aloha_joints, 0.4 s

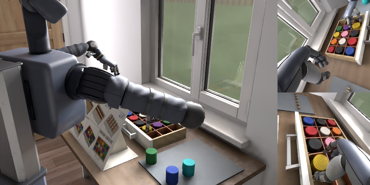R joints 54 57 -80 106 58 -36 35, 507 -167 77, -10 24 -97, 91 42 2, 39, tips 15 9 125, 15 83 125, 6 44 63, -10 42 56, -22 41 51. L joints 77 35 -70 64 106 -67 -50, 654 158 243, 2 -9 -100, -31 95 -9, 16, tips 15 -31 125, 24 -62 125, 7 -63 125, -10 -40 66, -21 -39 60. Torso joints 719. Camera -529 -745 753, 79 48 -38, 51 -86 -2
[1.339, 0.611, -1.224, 1.118, 1.855, -1.171, -0.879, 0.16, 0.015, -0.031, 0.125, 0.024, -0.062, 0.125, 0.007, -0.063, 0.125, -0.010, -0.040, 0.066, -0.021, -0.039, 0.060, 0.940, 0.987, -1.398, 1.842, 1.010, -0.622, 0.605, 0.41, 0.015, 0.009, 0.125, 0.015, 0.083, 0.125, 0.006, 0.044, 0.063, -0.010, 0.042, 0.056, -0.022, 0.041, 0.051, 0.719]

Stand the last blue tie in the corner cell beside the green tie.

[1.340, 0.612, -1.224, 1.124, 1.853, -1.170, -0.874, 0.16, 0.015, -0.032, 0.125, 0.024, -0.062, 0.125, 0.007, -0.064, 0.125, -0.010, -0.040, 0.066, -0.021, -0.039, 0.060, 0.992, 1.096, -1.365, 1.947, 1.113, -0.675, 0.563, 0.38, 0.015, 0.010, 0.125, 0.015, 0.082, 0.125, 0.006, 0.042, 0.070, -0.010, 0.041, 0.062, -0.022, 0.039, 0.056, 0.719]
